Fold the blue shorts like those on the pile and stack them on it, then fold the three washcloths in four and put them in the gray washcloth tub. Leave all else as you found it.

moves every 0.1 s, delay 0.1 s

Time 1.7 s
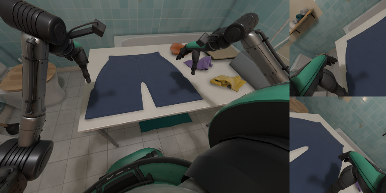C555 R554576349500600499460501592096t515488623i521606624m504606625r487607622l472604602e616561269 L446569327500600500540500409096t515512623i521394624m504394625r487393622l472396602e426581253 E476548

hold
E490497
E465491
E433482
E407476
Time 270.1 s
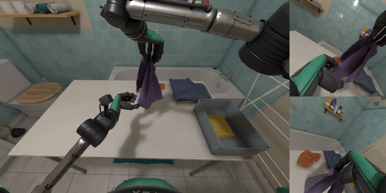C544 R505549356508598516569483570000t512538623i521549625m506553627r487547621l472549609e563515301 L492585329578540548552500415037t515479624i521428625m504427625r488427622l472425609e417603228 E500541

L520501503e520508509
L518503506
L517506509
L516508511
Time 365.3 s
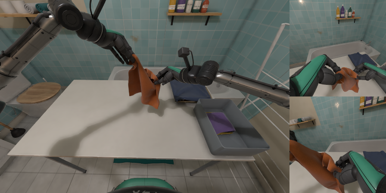C544 R515576352426567506509501600017t515532624i522565626m504564626r487571624l470569611e616548272 L487544350557582500500500400000t515460625i522447627m508448625r488453622l472451610e397548284 E500541

Rt500488500i499509499m500511499r501504498l502507499
Rt500498499m500505499
Rt500502500i500499500m500502500
hold
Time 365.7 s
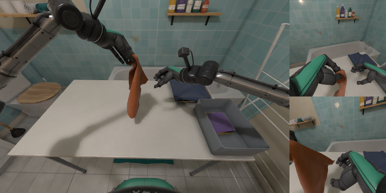C544 R515576352426567506509501600049t515515624i521579625m504578625r488578622l473580610e616548272 L487544350557582500500500400000t515460625i522447627m508448625r488453622l472451609e397548284 E500541

hold
hold
hold
hold
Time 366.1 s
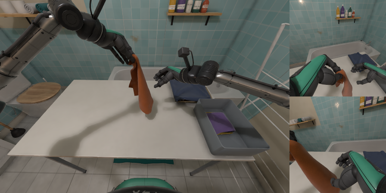C544 R515576352426567506509501600047t515516624i521578625m504578625r488578622l473580610e616548272 L487544350557582500500500400000t515460625i522447627m508448625r488453622l472451609e397548284 E500541

hold
hold
R506500499501501501500t500503500i500497500m500497500r500498500l500498500
R513502498501502503500t501507499m500498500
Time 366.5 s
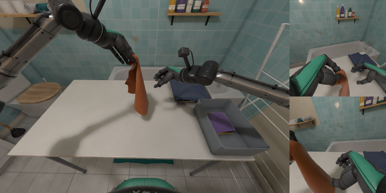C544 R515576352426567506509500600047t515516624i521578625m504578625r488578622l473580610e616548272 L487544350557582500500500400000t515460625i522447627m508448625r488453622l472451610e397548284 E500541

R520504497501503505500t500502500i500498500r500498500l500500499
R524507496501503506500t500507499i500497500m500498500l500499500
R524509495501504506500t500498500i501500500m500499500
R520510495501504507500t500498500i500501500
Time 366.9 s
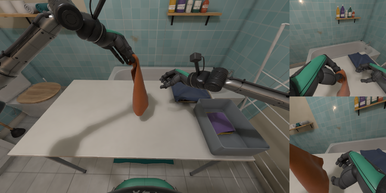C544 R525579350421560512514500599037t515522624i521574625m504575625r488576622l473578609e621548262 L487544350557582500500500400000t515460625i522447627m508448625r488453622l472451610e397548284 E500541

R515512495501504507500
R511514495501504506500
R509517495502504506500
R508520495502504506500
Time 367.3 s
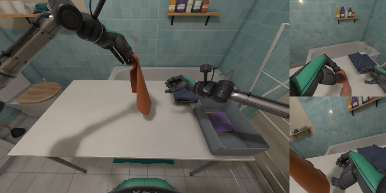C544 R530584349417554517519499598041t515519624i521575625m504575625r488576622l473577610e623549257 L487544350557582500500500400000t515460625i522447627m508448625r488453622l472451609e397548284 E500541

R506524494501504506500
R505525494501504506500
R503521495501503505500
R502516497501502504500
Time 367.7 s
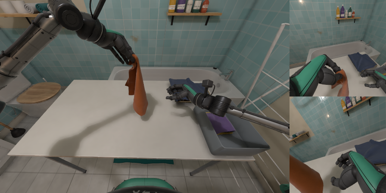C544 R532594346414546522525499597041t515519624i521575625m504575625r488576622l473577610e624555252 L487544350557582500500500400000t515460625i522447627m508448625r488453622l472451609e397548284 E500541

R501509499
hold
R500499500
hold
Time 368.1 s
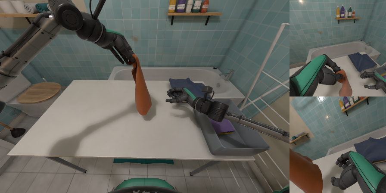C544 R533597346413544523526499597041t515519624i521575625m504575625r488576622l473577610e623559250 L487544350557582500500500400000t515460625i522447627m508448625r488453622l472451610e397548284 E500541

hold
hold
hold
hold
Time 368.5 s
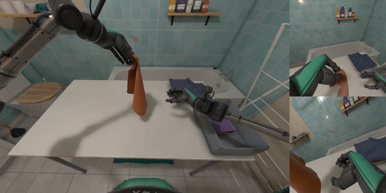C544 R533597346413544523526499597041t515519624i521575625m504575625r488576622l473577610e623559249 L487544350557582500500500400000t515460625i522447627m508448625r488453622l472451609e397548284 E500541

hold
hold
hold
hold
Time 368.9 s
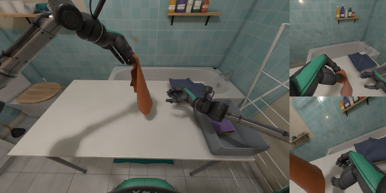C544 R533597346413544523526499597041t515519624i521575625m504575625r488576622l473577610e623559250 L487544350557582500500500400000t515460625i522447627m508448625r488453622l472451609e397548284 E500541

hold
hold
hold
hold
